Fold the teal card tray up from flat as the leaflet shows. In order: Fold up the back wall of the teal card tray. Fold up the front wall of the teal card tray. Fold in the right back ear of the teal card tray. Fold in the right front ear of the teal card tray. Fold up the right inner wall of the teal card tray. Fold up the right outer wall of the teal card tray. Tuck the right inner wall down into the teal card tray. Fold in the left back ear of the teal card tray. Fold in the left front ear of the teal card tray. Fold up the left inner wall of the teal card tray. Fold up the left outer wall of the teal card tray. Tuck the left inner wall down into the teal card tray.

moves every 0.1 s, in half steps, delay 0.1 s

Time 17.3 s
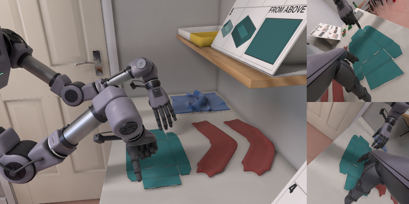C521 R481610403514599493509506599071t515488623i526605624m505544575r489539570l473536562e402592389 L496610480517598509480494598096t515512623i526398626m505394625r484394622l460398603e409578490

Lt534476502i502483493m500492499r500497499
Lt557446489i503473486m500478495r499488496l499496497
Rr500500499 Lt554420469i503470480m500465486r498475488l498492495
Lt517411453i503474478m500468484r497472484l497485488
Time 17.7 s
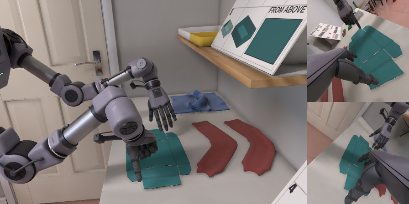C521 R481611403514599493509506599071t515488623i526605624m505544574r489540567l473537560e402592389 L496610480517598509480494598077t572465614i528373613m505372620r483381617l460396602e409578490

Lt487433461i502485486r498480486l496483485
Li501494493m500490491r499490492l497489489
Lt487489496i500501500m500497496
Lt494502506i499509508m500523514r501508506l500500499
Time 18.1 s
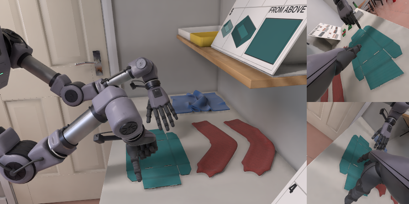C521 R481611403514599493509506599071t515488623i526605624m505544574r489540566l473537560e402592389 L496610480517598509480494598029t561399576i530359600m505351606r481361603l457382591e409578490

Lt491511513i498519516m500580514r505550519l505521512
Lt483517516i497523517m500605475r508593495l513563507
Lt476518512i498518512m500581446r507589455l516579474
Lt482514509m500533448r503552441l511557452
